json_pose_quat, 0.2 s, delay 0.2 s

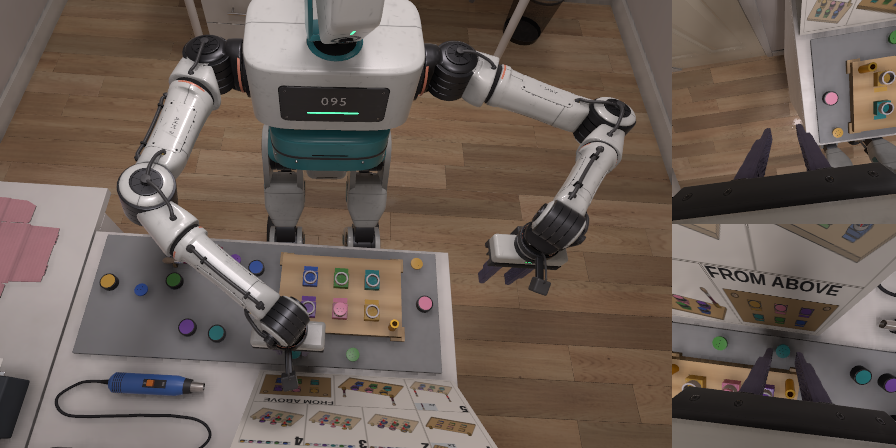R 547 -80 54, -1 0 -100, -7 -100 0, 41. L 415 350 130, 0 0 -100, -6 -100 0, 45. Base. Camera 706 -35 989, -43 5 -90, 2 100 5
{"right": {"position": [0.547, -0.080, 0.054], "rotation": [0.000, -0.999, 0.035, 0.003], "gripper": 0.041}, "left": {"position": [0.415, 0.350, 0.130], "rotation": [0.001, 1.000, -0.031, -0.001], "gripper": 0.045}, "base": [0.000, 0.000, 0.000]}

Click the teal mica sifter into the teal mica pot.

{"right": {"position": [0.547, -0.079, 0.042], "rotation": [-0.001, -0.999, 0.035, 0.000]}, "left": {"position": [0.415, 0.350, 0.131], "rotation": [0.002, 1.000, -0.031, -0.001], "gripper": 0.044}}
